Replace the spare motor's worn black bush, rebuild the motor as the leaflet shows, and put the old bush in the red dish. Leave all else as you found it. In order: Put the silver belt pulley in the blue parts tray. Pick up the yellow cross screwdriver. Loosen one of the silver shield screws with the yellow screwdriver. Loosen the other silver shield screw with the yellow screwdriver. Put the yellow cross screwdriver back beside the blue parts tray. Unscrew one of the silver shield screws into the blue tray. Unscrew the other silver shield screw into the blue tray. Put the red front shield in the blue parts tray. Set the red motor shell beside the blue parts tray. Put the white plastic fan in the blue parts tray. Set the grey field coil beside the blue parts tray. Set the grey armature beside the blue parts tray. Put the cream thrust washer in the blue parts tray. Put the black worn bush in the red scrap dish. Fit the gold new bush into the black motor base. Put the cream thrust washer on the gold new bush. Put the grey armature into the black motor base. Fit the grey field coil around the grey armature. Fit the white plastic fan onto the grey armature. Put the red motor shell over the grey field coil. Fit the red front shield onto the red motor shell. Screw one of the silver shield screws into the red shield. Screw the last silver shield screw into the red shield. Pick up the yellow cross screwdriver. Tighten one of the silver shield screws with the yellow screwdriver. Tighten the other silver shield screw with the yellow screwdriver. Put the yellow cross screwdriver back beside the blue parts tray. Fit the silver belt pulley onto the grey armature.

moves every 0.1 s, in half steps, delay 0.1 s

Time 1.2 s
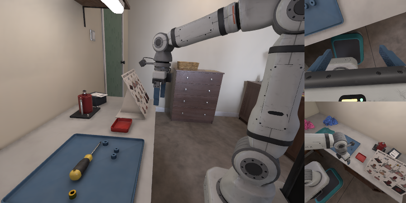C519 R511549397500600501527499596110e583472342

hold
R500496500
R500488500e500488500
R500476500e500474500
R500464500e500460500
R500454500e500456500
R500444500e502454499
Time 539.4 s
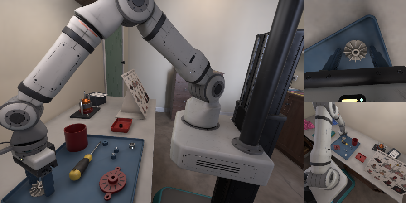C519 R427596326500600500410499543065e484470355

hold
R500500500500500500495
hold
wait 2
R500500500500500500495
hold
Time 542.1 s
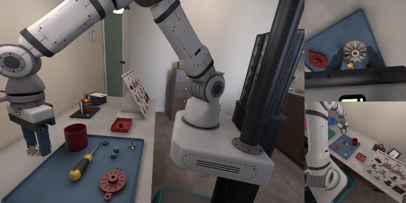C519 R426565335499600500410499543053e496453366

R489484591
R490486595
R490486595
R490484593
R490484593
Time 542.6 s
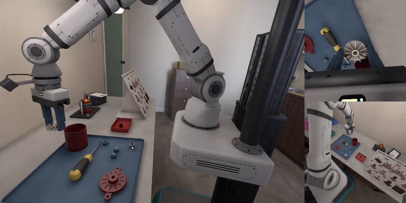C519 R423561358499600500410499543053e497449377

R492484593
R492484595
R492482595
R492486595
R492486595
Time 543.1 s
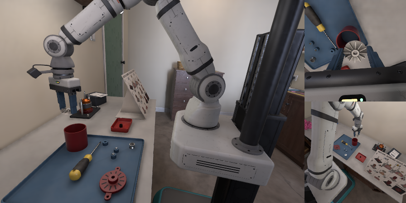C519 R421557382500600500410500543053e498447388

R490486595
R486486594
R482488593
R479488591
R477490591
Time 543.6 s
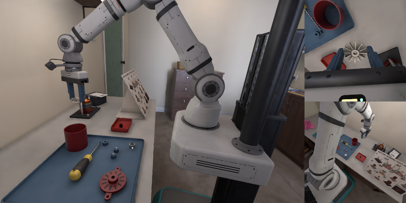C519 R417554406500600500410500543053e497447399

R477494589
R475496590
R471494588
R469494591
R469494591
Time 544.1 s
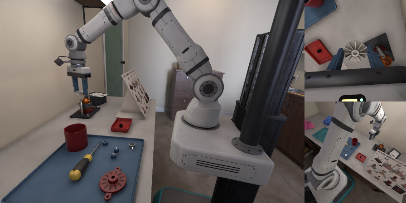C519 R410552429500600500410500543053e491453409

R467496591
R467496589
R468498583
R471498576
R475498567
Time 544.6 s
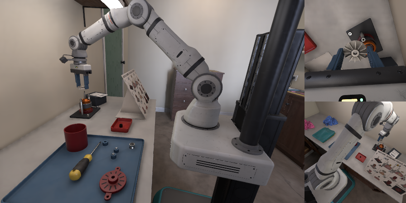C519 R402552451500600500410500543053e485463420

R480498558
R484502545
R488510535
R493522519
R497530509
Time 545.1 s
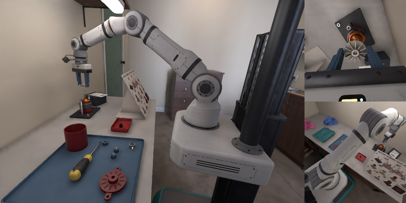C519 R398554461500600500410500543053e481471426

R498528502
R498520500
R500510500
hold
hold
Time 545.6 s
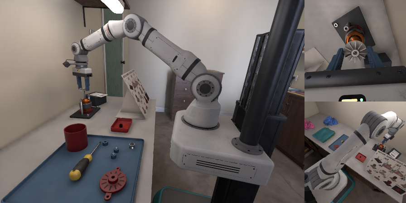C519 R398558462499600500410499543053e480472426

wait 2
R500504498
R500508498
R500510498
R500510500
R500510500
R500510500
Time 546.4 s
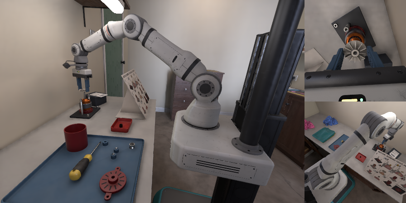C519 R398560461500600500410499543053e479473426

R502508500
R502508500
R502510500
R500510500
R500510500
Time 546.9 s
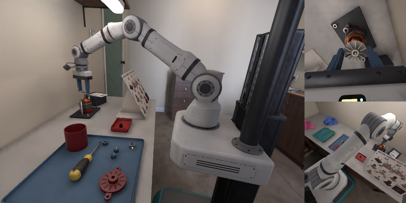C519 R398563461500600500410499543053e479474426

R500508500
R500510500
R500510500
R500510500
R500510502
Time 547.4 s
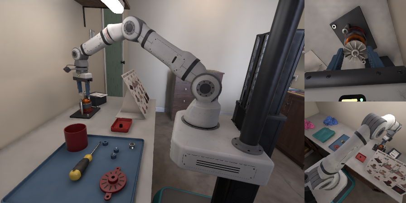C519 R398566461499600500410499543053e478475427

R502510500
R502512500
R500510500
R500512500
R500510500
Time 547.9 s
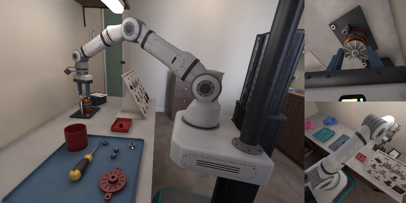C519 R398568462500600500410499543053e478476427

R502510500
R502510500
R502512500
R500508500
R500506500
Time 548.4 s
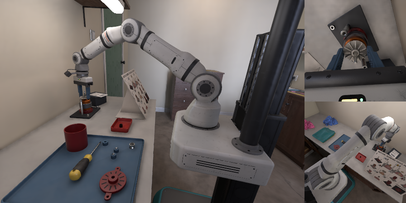C519 R398571461500600500410499543053e477477427

R500504500
R502504500
R500504500
R500504500
R500504500
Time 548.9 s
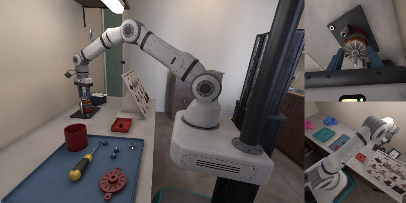C519 R398573462499600500410499543053e477478427

R502504500
R500506500
R500500500
hold
hold
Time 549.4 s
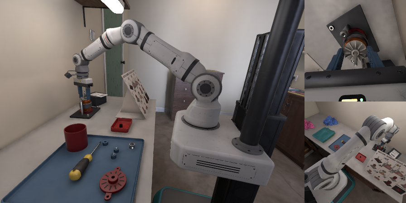C519 R398573462500600500410499543053e477478427

hold
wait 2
R502500500500500500514
R502500500500500500512
hold
hold
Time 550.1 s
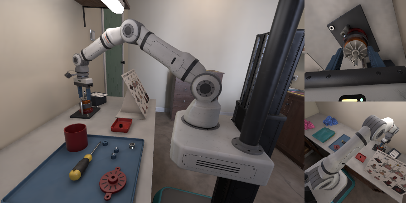C519 R398573461499600500410499543065e477477427

hold
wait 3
R500488500500500500531
R500474502
R500458500
R500450500
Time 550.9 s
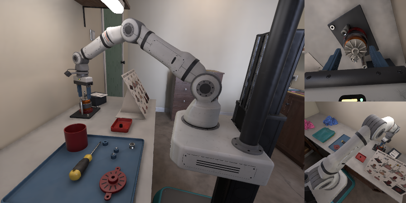C519 R398568462499600500410499543073e478476427

R500442498
R500438498
R501430492
R506432479
R520456454
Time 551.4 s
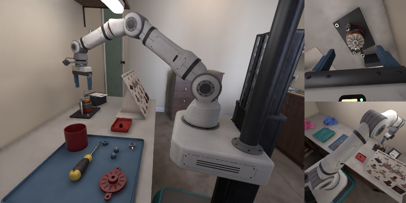C519 R398552460499600501410499543096e481469425

R532486429
R538504412
R537506410
R538506412
R538504414
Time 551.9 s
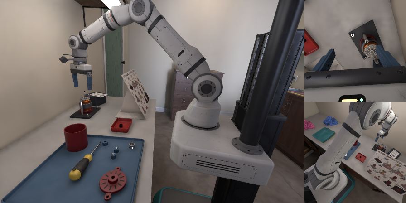C519 R407552440499600501410499543096e489456414

R538504412
R537504410
R535506411
R533506409
R529508410
